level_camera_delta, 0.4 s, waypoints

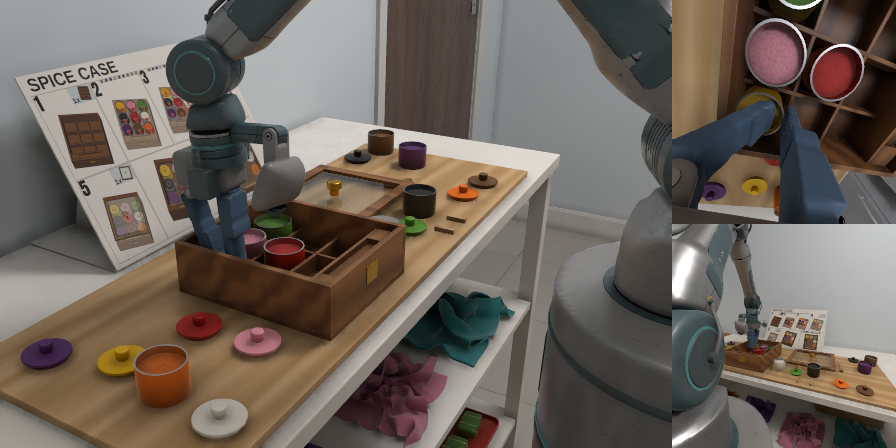R -134 411 810, 7 100 -5, 86 -9 -50, 13. Base. Camera 1270, 0 41 91, 100 0 0

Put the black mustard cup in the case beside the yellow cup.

R527440523500500500501 B500500500
